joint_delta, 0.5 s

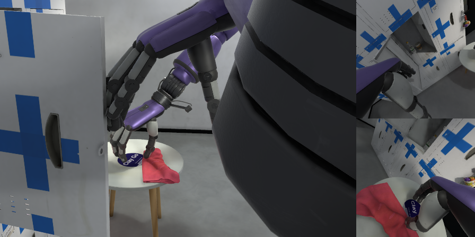R joints -41 115 18 103 45 -2 47, 777 -576 434, 12 1 -99, 87 49 11, 80, tips 29 28 217, 37 134 219, 7 134 219, -22 134 213, -48 139 191. L joints 113 18 -74 121 -116 109 -85, 662 3 815, 0 0 -100, -100 0 0, 168, tips 26 18 216, 37 -182 218, 7 -183 219, -22 -184 213, -49 -181 180. Torso joints 130. Camera 681 562 1010, -6 -94 -33, -100 5 6

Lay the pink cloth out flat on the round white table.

R272411796458354420642477t497514500i500490500m500490500r500489500l500491500 L500499499498500500499500
